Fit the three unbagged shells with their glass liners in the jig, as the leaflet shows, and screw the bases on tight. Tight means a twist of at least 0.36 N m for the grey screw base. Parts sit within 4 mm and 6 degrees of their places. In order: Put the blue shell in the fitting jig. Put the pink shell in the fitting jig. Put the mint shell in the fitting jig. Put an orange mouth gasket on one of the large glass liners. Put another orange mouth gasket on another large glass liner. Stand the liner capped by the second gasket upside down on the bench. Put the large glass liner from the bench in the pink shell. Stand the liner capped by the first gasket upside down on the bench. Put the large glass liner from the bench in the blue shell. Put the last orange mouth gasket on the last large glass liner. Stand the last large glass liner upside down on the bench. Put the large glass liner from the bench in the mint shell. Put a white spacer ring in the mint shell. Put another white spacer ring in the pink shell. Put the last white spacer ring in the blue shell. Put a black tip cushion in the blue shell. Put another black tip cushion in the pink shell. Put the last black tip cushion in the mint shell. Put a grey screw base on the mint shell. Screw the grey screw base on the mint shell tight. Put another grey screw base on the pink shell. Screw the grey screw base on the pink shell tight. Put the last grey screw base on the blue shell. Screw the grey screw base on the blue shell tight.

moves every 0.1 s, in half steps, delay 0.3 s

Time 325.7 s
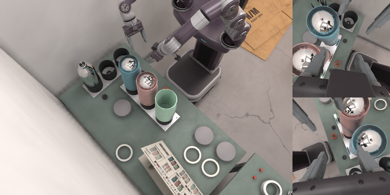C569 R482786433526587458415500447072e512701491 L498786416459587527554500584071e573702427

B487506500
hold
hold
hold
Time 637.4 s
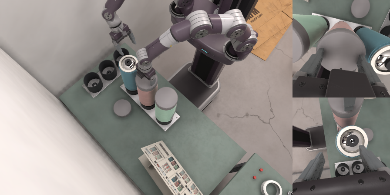C569 R463783425529591470428500431084e491682461 L487796386500600500435500576083e542699398

L504522498500584500500
L504522498500580500500
L504522498500566500500
L504522498500548500500
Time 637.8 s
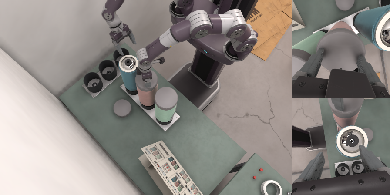C569 R463783425529591470428500431084e491682461 L487796386500600500491500600083e542699398

L504522498500526500500
hold
L504520498500502500500
hold
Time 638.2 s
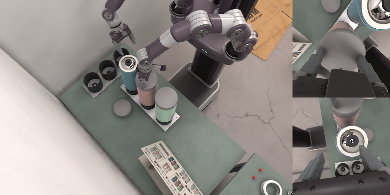C569 R463783425529591470428500431084e491682461 L487797386500600500533500594083e542699398

L504522498
L504528498
L504532498500502500500
L504534498500508500500
R498500496500498500500 L504534498500516500500
L504532498500520500500
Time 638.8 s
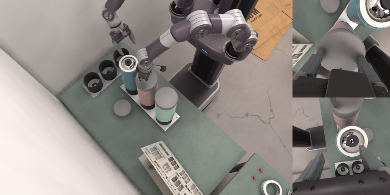C569 R464783426529591470428500431084e491682461 L487797386500600500534500594083e542699398

R498500496500500500500 L504532498500520500500
L504534498500520500500
L504532498500520500500
L504532498500520500500
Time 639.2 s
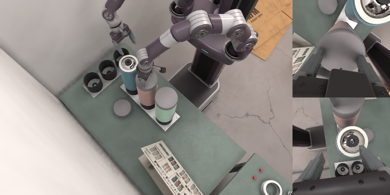C569 R464783425530591470428500430084e491682461 L487797386500600500544500590083e542699398

L504532498500518500500
L504532498500520500500
L504534498500520500500
L504532498500520500500
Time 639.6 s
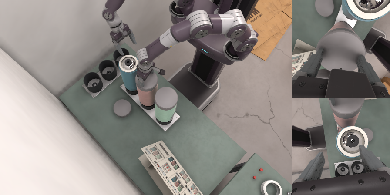C569 R464783426529591469428500430084e492682461 L487797386500600500555500584083e542699398

L504532498500520500500
L504532498500520500500
L504532498500520500500
L504532498500520500500
